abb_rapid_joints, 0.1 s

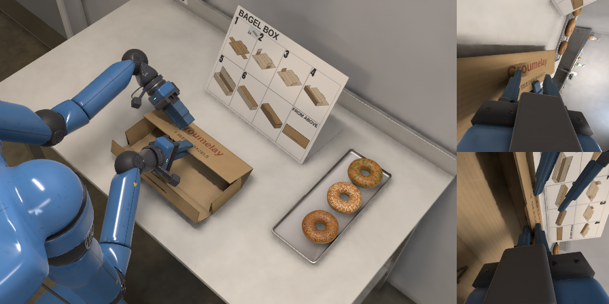R joints -37 2 99 -40 -55 -43, 565 3 75, 86 -1 -51, 51 -1 86, 13. L joints 3 30 65 56 -93 4, 619 57 98, 4 -82 -57, 2 -57 82, 47. Torso joints 681. Base. Camera -57 -720 1356, 44 39 -81, 67 -74 0
T_ROB_R: MoveAbsJ [-36.9,2.2,98.8,-39.7,-55.3,-43.1], vmax, fine, tool0;
T_ROB_R: g_MoveTo 12.8;
T_ROB_L: MoveAbsJ [2.8,30.2,65.1,55.7,-93.3,4.1], vmax, fine, tool0;
T_ROB_L: g_MoveTo 46.7;
Set_torso [681.1];
Set_base [0.0,0.0,0.0];

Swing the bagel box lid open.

T_ROB_R: MoveAbsJ [-36.7,2.6,98.4,-39.2,-55.4,-43.6], vmax, fine, tool0;
T_ROB_R: g_MoveTo 8.7;
T_ROB_L: MoveAbsJ [2.7,30.3,64.5,55.3,-93.1,3.8], vmax, fine, tool0;
T_ROB_L: g_MoveTo 49.7;
